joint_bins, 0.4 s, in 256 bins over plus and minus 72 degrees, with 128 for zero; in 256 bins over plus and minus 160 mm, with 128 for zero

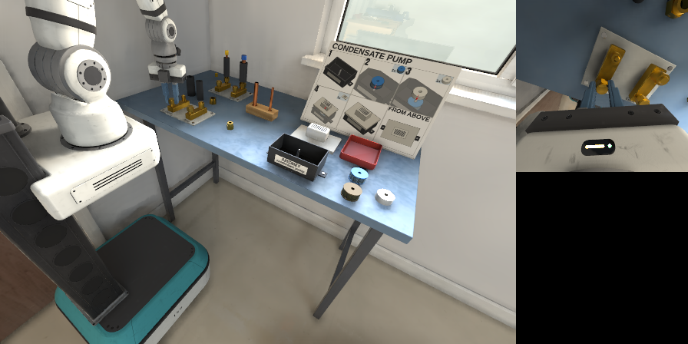R joints -11 14 145 0 21 161, 356 57 848, 0 0 -100, 50 -87 0, 21. Torso joints 454. Camera -177 -624 1222, 67 36 -64, 54 -84 9

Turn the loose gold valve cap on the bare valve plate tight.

128 128 128 128 128 128 80 128
